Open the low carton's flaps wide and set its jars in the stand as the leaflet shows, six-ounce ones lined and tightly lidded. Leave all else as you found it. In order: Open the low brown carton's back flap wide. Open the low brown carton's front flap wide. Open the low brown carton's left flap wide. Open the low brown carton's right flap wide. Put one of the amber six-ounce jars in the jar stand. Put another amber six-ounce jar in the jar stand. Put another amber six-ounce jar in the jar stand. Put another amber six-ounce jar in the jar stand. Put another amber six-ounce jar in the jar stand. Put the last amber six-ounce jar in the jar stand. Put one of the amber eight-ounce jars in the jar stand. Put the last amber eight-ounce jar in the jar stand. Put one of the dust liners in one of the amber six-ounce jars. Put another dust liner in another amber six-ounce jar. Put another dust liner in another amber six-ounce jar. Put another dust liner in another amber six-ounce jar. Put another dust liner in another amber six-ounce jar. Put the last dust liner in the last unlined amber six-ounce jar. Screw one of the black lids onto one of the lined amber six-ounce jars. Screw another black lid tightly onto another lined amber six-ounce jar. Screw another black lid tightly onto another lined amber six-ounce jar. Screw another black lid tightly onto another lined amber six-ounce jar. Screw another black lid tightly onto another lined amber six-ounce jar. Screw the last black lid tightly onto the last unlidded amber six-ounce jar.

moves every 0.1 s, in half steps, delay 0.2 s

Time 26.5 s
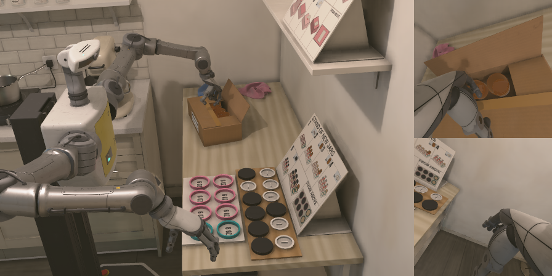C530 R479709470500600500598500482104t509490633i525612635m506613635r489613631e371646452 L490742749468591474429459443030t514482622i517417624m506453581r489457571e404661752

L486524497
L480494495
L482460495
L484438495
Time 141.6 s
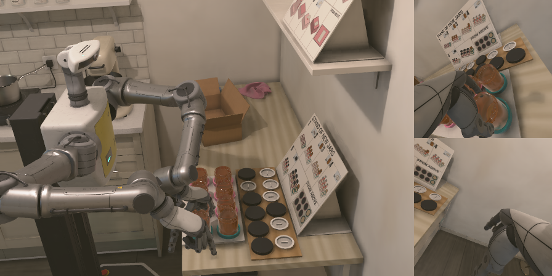C530 R481711472500600501597500478063t510496634i516603636m507547580r490543572e377646451 L480752551496600504413498450043t512490634i516409635m507452568r488454560e475665612

R589558581498544500500t502509496i500491493 Lt500500499i500499500
R591560583498546500500t502509493i500491490 Lt499503500i500497500
R589560583498546498500t503510491i500491491 Lt499507500i501493500m500501505r500502504
R589560585498546498500t502509492i500491495e684540553 L496490502t499508500i501493500m500501506r501501506
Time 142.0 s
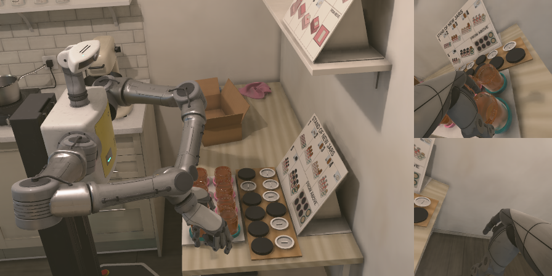C530 R497722486499600501588501452042t512509632i517588631m507547580r490543572e410650450 L480752551495600504413498450045t512491633i515407635m507452568r488454560e475665612

R589560585498546498500t502510495i501491498 L496468502t499504500i501496500m500500506r501501507
R589560585496546500500t501508497i501490499 L499446514500502500500m500500507r500501506
R589562583496546500500t501506499i501489500 L502432546498504498500m500500506r500501505
R589562585498546498500t501504500i501495500 L505428582494506498500r500501503
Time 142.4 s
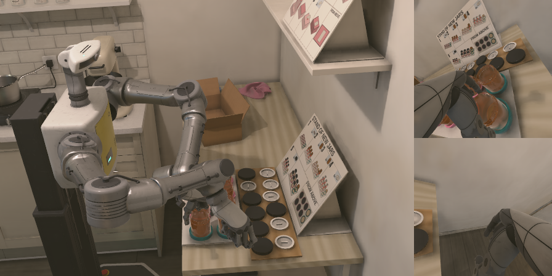C530 R516735503500600501567501426024t515522623i517576624m507547580r490543572e445659464 L480749551496600504413498450056t511498634i516400636m507452574r489455567e475661614

R589562587498546498500t501504500i501495500 L508436612492508496500
R589560585498546498500t501506500 L511446626492508496500m500500501r500500501
R587560581498544498500i500497500 L509454632492510496500
R579554573500540498500t501505500 L509456632492510496500
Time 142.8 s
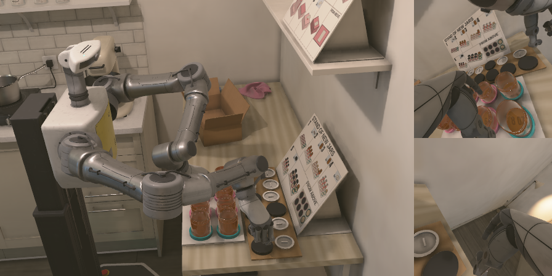C530 R532747517499600501543501410015t516527622i518569624m507547580r490543572e464669480 L482737565498600500411498454055t511498634i516400636m507453579r489457571e480651629

R560542558500532498500t501505500 L509460634494510496500
R539528539498522496500t500503499i500496499r500501499 L509464634492510496500
R519512519498512496500t500501500i500499500 L509466636492510496500
Rt500501500i500501500 L509468638492510496500
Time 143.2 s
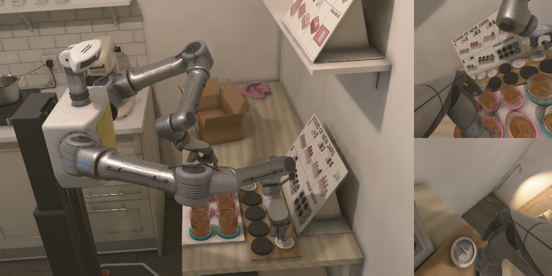C530 R550759533499600500514501401006t517534622i518566624m507547580r490543572e481682509 L485727595501600493408498462055t511498634i516400636m507453580r489456571e480640668

Ri500501500 L511468636492510496500
R496498500r500500501 L511468636490510496500
L511470636490510496500
L511474636490510496500
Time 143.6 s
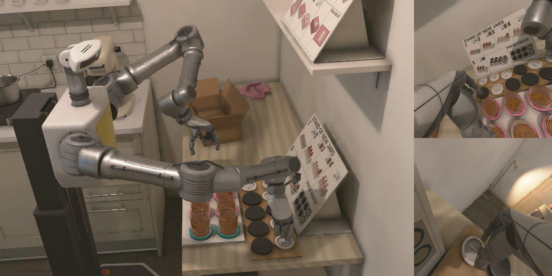C530 R551760534500600500511500401005t517535622i519566624m507547580r490544571e481683511 L487720622503599485405499469055t511498634i516400636m507453580r489456571e464637706

L511480636490510496500
L511486638490510496500e325526629
L511492638490510496500e328528597
L511496636488510496500e335528572
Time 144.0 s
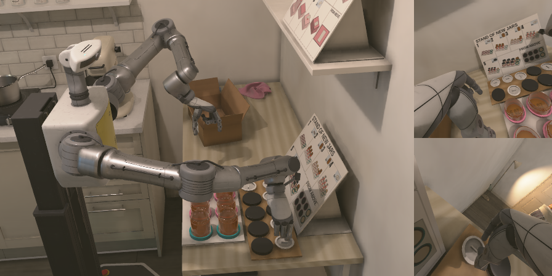C530 R551760535500600499511499401005t517535622i519566623m507547580r490544572e481683511 L489716650504597477403499477055t511498634i516400636m507453580r489456571e431641738

L513498634488510496500
L513500624490510496500
L510500596492508498500
L506498566494506498500
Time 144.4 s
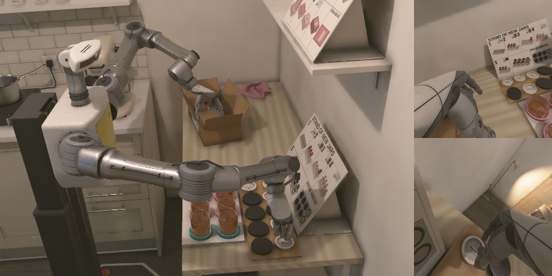C530 R551760535500600500511500401005t517535622i519566623m507547580r490544572e481683511 L491715675505595470401500484055t511498634i516400636m507453580r489456571e406646748

L503498530
hold
hold
hold
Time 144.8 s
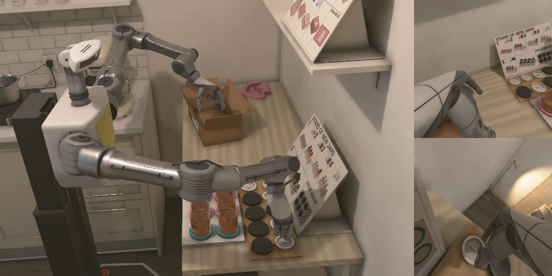C530 R551760535500600500511500401005t517535622i519566623m507547580r490544572e481683511 L493715690504594466401500488055t511498634i516400636m507453580r489456571e394648750

hold
hold
L496498494
R496496498
L498496494
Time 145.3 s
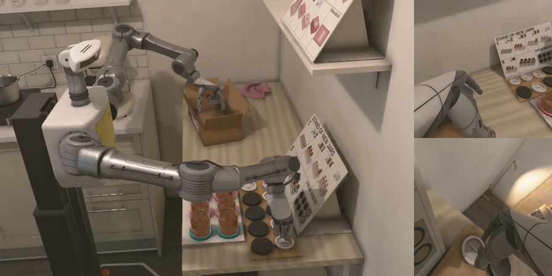C530 R551760535500600499511499401005t517535622i519566623m507547580r490544572e481683511 L493715690504594466401500488055t511498634i516400636m507453580r489456571e394648750

L498496496
hold
hold
R498512498
R498526496
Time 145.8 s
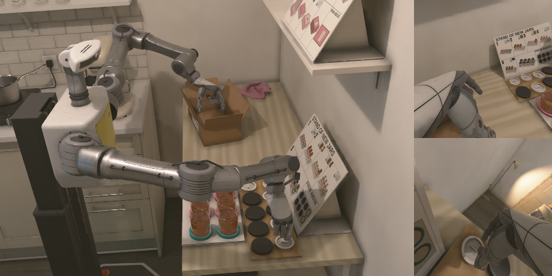C530 R551760535500600500511500401005t517535622i519566623m507547580r490544572e481683511 L493715689504594466401500488055t511498634i516400636m507453580r489456571e394648750

R498532496
R498530498
R498526498
R498522498
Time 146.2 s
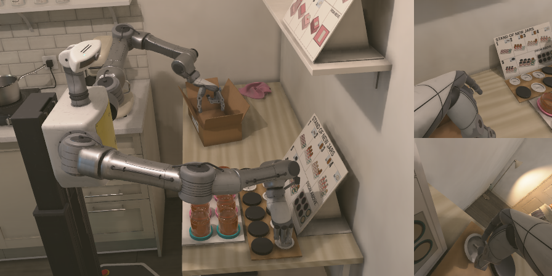C530 R551765534500600499511500401005t517535622i519566623m507547580r490544572e481685512 L493715689504594466401500488055t511498634i516400636m507453580r489456571e394648750

R498514498
hold
hold
hold
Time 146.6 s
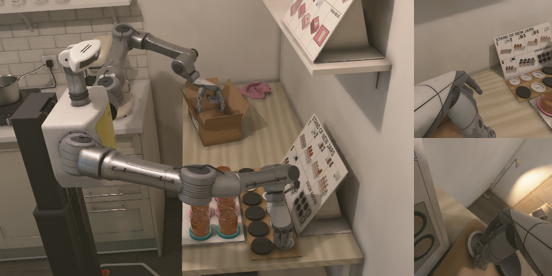C530 R551769534500600500511500401004t517536622i519566623m507547580r490544572e481688513 L493715689504594466401500488055t511498634i516400636m507453580r489456571e394648750

Rt500500501i500499500
Rt500503501i500496501
hold
Rt501504500i501495500
Rt501505500i501494499
Rt501505500
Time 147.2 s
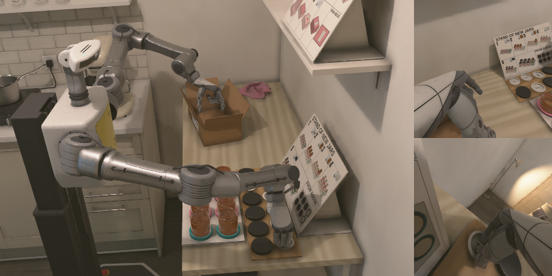C530 R551769534500600500511500401001t518538622i519563624m507547580r490544572e481688513 L493715689504594466401500488055t511498634i516400636m507453580r489456571e394648750

Rt500499500i500495500
Rt500505498i500495497m500500499r500500498
Rt501506498i501495497m500500497r500500497
Rt501509497i501494497m500500497r500500497
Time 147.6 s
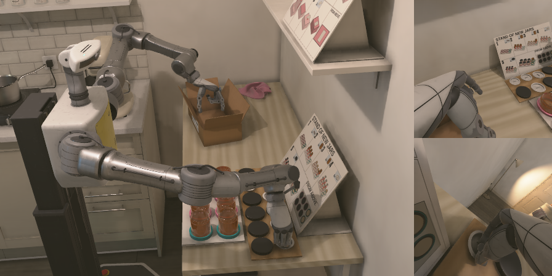C530 R551769535500600500511500401000t518541623i519558624m507547580r490544572e481688513 L493715689504594466401500488055t511498634i516400636m507453580r489456571e394648750

R496498498t501510497m500500497r499500497
R496486498t501510496i501493496m500500497
R498466498t501509497i502492496r500500498
R498434498t501509496i502491495m500500498
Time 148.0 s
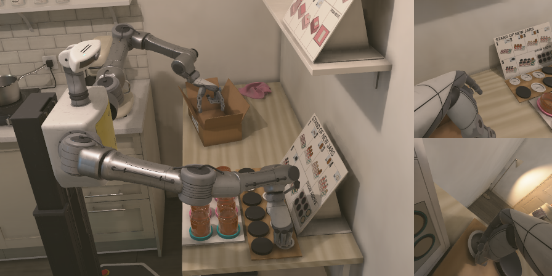C530 R551769535500600500511500401000t518542622i519557623m507547577r489544568e481688513 L493715689504594466401500488055t511498634i516400636m507453580r489456571e394648750

R496406500t501510496i502490495r500501499
R486390505500498502500t501511495m500500499r500501499
R471394515t501512495i502489494m500500499
R437428534500498504500t501513495i501488493r500500499
